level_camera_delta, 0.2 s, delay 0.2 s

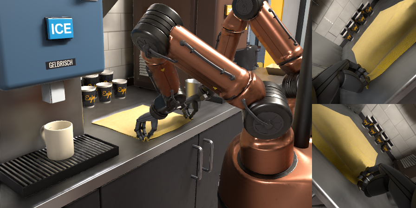R 149 434 1240, -3 100 1, -79 -3 61, 0, tips 16 38 100, 23 49 104, 3 50 103, -10 50 102. L -26 433 1019, -3 100 3, 80 4 -60, 0, tips 15 -39 100, 18 -51 104, 4 -49 103, -10 -50 102. Camera 446, 0 29 96, 100 -1 0

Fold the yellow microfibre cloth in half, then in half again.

R497503502500500499500t502528481i493478489m500489496r500496500 L497503503500500499500t503474483i499524489m500510496r500504500
